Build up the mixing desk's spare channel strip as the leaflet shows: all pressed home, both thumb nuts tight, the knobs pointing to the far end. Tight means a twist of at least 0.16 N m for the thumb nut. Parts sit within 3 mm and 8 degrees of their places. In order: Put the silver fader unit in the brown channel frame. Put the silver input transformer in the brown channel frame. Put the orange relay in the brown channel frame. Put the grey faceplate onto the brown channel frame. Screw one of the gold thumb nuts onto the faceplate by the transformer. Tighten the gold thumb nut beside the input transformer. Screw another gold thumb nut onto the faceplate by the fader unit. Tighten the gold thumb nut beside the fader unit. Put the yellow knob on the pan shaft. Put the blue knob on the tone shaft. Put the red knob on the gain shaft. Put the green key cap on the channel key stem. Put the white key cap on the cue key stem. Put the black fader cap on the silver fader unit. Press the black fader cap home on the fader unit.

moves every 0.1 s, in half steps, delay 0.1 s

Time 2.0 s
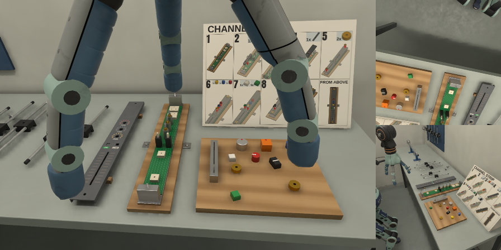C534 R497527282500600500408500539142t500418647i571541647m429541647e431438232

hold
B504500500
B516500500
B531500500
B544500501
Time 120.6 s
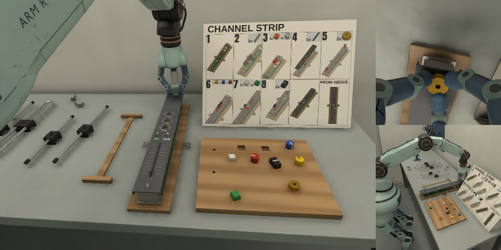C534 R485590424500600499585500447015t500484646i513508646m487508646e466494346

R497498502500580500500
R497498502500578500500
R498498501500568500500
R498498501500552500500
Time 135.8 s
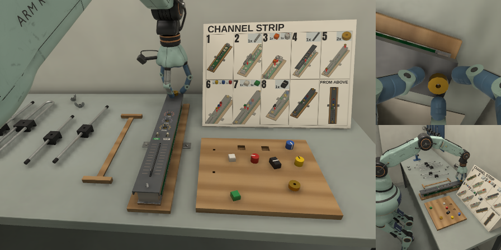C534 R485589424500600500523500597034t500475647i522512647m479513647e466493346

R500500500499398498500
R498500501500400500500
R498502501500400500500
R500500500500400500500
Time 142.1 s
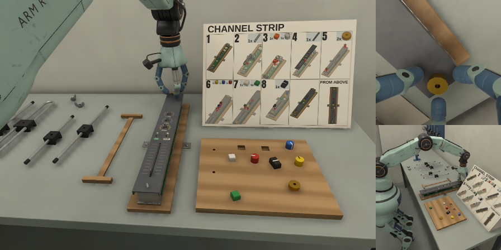C534 R485590424500600500476500597037t500473646i523513647m477513647e466494346

R500486500
R498482501i500501500
R498482501
R500488500
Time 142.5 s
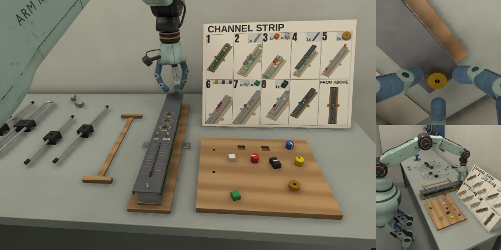C534 R485586425500600500476500597037t500473646i523513647m477513647e466492346

hold
hold
hold
R500484491500492500500
R499472478500486500500
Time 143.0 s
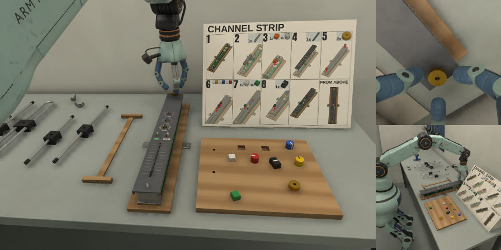C534 R485586424500600500476500597037t500473646i523513647m477513647e466492346

R500476454500478500500
R501488433500472500500
R504494422500470500500
R506498421500472500500
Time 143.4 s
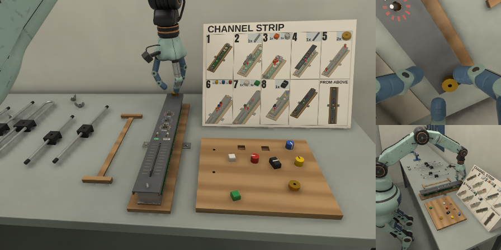C534 R485581413500600501458500591037t500473646i523513647m477513647e466477337

R505500419498472501500
R503500420497470499500
R508500420497470499500
R513500421498470501500
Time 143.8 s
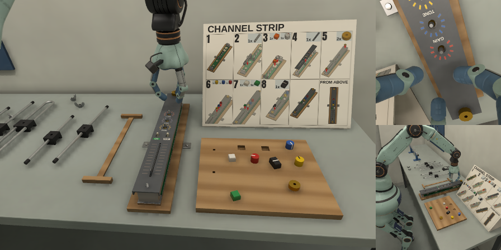C534 R486581398500600501442500581037t500473646i523513647m477513647e466468330

R527502430498470501500
R544506436500470500500
R554506445500472500500
R557504447497472499500
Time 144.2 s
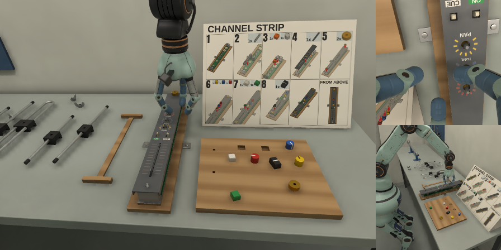C534 R494582381500600501423499564037t500473646i523514647m477513647e470461320

R557502447497470499500
R559504446500470500500
R559504446500472500500
R561504445499472498500
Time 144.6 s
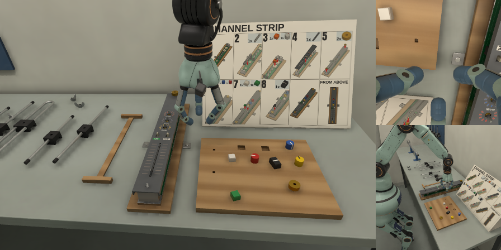C534 R506583369499600501411499545037t500473646i523514647m477513647e475459315

R559506446499472498500
R560506448499470498500
R564506446500470500500
R561504445500470500500
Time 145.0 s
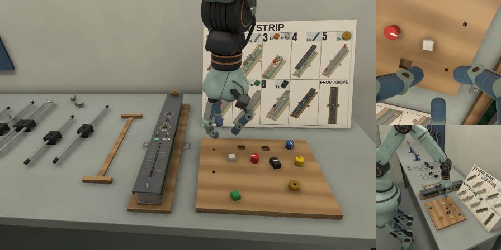C534 R520584358500600500403500525037t500473646i523514647m477513647e481459311

R560506443499470498500
R558506444499472498500
R558504449499472498500
R560504448499470498500
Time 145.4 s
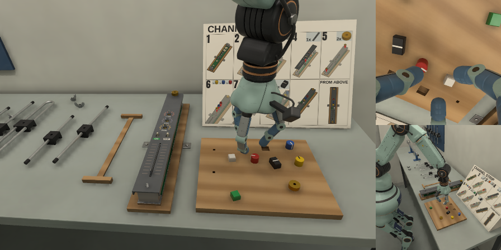C534 R531585347500600500400500506037t500473646i523514647m477513647e486459308

R560510448500470500500
R557516450500474500500
R545524458499478498500
R530530472499484498500
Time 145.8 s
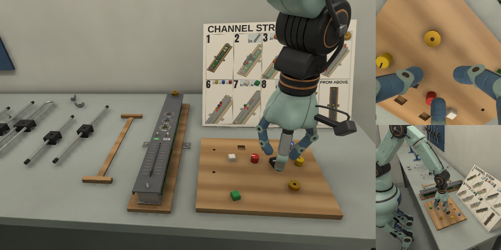C534 R545588335499600501401500483037t500473646i523514647m477513647e495463304

R520526482499490498500
R514518488500494500500
R508510493
hold
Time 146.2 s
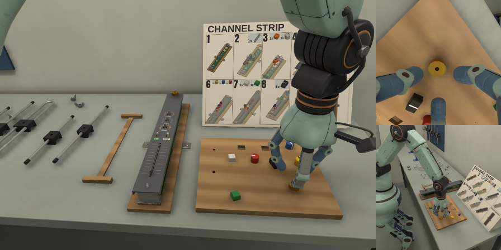C534 R549592331500600500403500476037t500473646i523514647m477513647e498465304

hold
hold
R500502500
R500508500
R500514500
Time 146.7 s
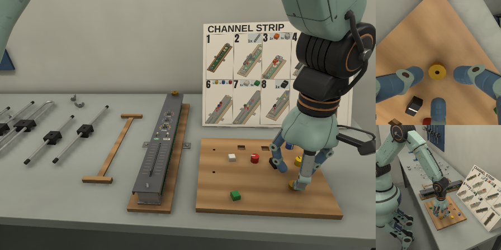C534 R549593331500600500403500476037t500473646i523514647m477513647e499466304

R498518501
R501518502
R501518502
R500516500
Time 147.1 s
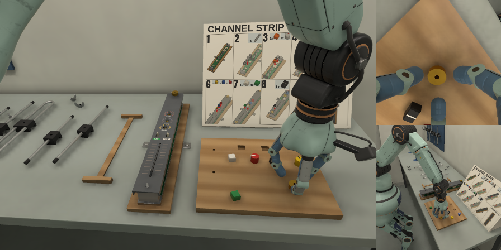C534 R550597331500600500403500476037t500473646i523514647m477513647e501468305

R500512500
R501508502
R501506502
hold
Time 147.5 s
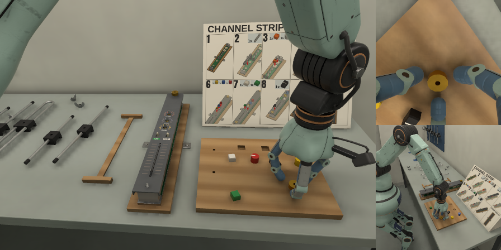C534 R550600332500600500403500476037t500473646i523514647m477513647e501469306

R500502500
hold
hold
R501500497t500504501i495497500m505497500
hold
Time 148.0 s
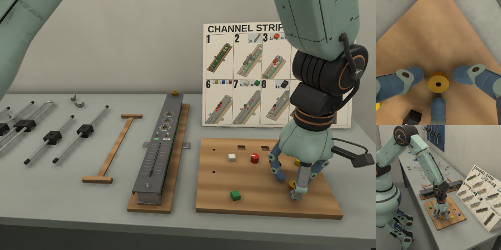C534 R550600332500600500403500476037t500473646i523513647m477513647e502470306

R501502497t500505500i495497500m505497500
Rt500506500i495497500m505497500
R500500500t500506500i495497500m505497500
Rt500506500i495497500m505497500
